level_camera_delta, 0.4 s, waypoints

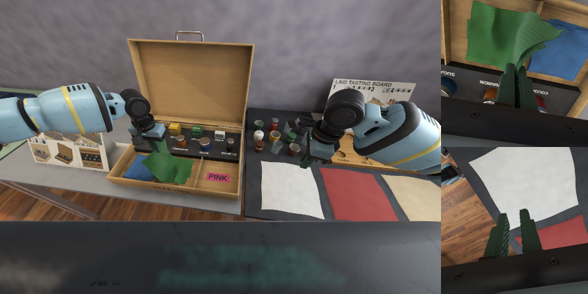R 280 402 285, 1 100 0, 35 -1 94, 16. L -258 455 389, 0 100 -1, -99 0 13, 3. Base. Head 0 49. Camera 1436, 0 75 66, 100 0 0

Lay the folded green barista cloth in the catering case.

R500500500 L470538504500500500497 B500500500
